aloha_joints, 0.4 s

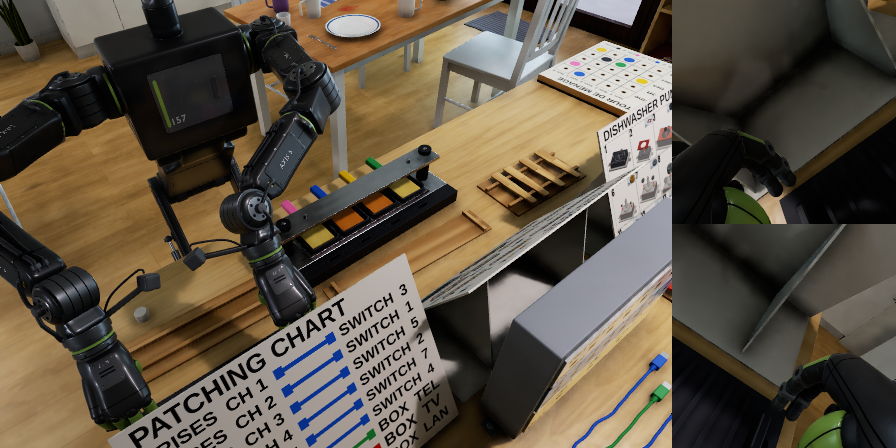R joints 101 47 -113 75 82 -45 33, 643 -318 66, 0 0 -100, 100 3 0, 37, tips 15 21 125, 24 73 125, 6 73 125, -10 40 66, -21 39 59. L joints 97 -6 -109 52 73 -62 70, 639 -78 71, 0 0 -100, -100 -3 0, 38, tips 15 -21 124, 24 -73 125, 6 -73 126, -10 -40 66, -22 -39 60. Torso joints 404. Base. Camera 1068 -205 767, -61 34 -71, 53 85 -5
[1.699, -0.112, -1.896, 0.911, 1.270, -1.082, 1.219, 0.39, 0.015, -0.021, 0.124, 0.024, -0.073, 0.125, 0.006, -0.073, 0.126, -0.010, -0.040, 0.066, -0.022, -0.039, 0.060, 1.769, 0.821, -1.970, 1.305, 1.432, -0.784, 0.572, 0.39, 0.015, 0.021, 0.125, 0.024, 0.073, 0.125, 0.006, 0.073, 0.125, -0.010, 0.040, 0.066, -0.021, 0.039, 0.059, 0.404, 0.000, 0.000, 0.000]

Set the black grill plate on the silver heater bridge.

[1.699, -0.111, -1.896, 0.911, 1.270, -1.082, 1.219, 0.42, 0.015, -0.015, 0.125, 0.022, -0.080, 0.126, 0.006, -0.065, 0.121, -0.010, -0.040, 0.066, -0.021, -0.039, 0.060, 1.769, 0.822, -1.971, 1.309, 1.429, -0.784, 0.576, 0.39, 0.015, 0.021, 0.124, 0.024, 0.073, 0.125, 0.006, 0.073, 0.125, -0.010, 0.040, 0.065, -0.021, 0.039, 0.059, 0.404, 0.000, 0.000, 0.000]
